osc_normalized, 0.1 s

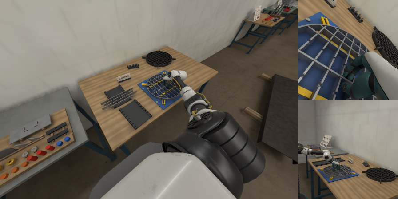R 492 -594 32, 6 -2 -100, 100 -3 6, 10, tips 14 35 124, 24 59 126, 6 59 125, -10 43 56, -22 41 51. Base. Head -38 52. Camera 50 -53 699, 48 -38 -79, -62 -79 0

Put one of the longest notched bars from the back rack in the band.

[0.003, 0.005, 0.046, 0.000, 0.000, 0.000, 0.79, 0.000, 0.000, 0.000, 0.000, 0.000, 0.000, 0.000, 0.000, 0.000, 0.000, 0.000, 0.000, 0.000, 0.000, 0.000, 0.000, 0.000, 0.000, 0.000, 0.000]
